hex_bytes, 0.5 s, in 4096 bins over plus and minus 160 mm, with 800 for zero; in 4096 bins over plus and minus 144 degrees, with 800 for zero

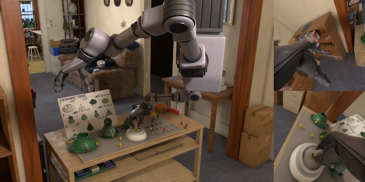R -9 829 1755, 1 100 -1, -98 0 -17, 17, tips 15 30 124, 22 63 126, 5 62 125, -12 43 55, -28 40 51. L -245 320 1016, 0 100 0, 98 0 -21, 96, tips 15 12 123, 26 -105 124, 5 -106 125, -16 -106 122, -40 -102 103. Base. Camera 1788, 0 31 95, 100 0 0

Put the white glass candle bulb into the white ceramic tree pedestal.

7F6812804801806AE6F92800800800800800800800800800800800800800800800800800800800800800000800800800800800800800800800800800800800800800800800800
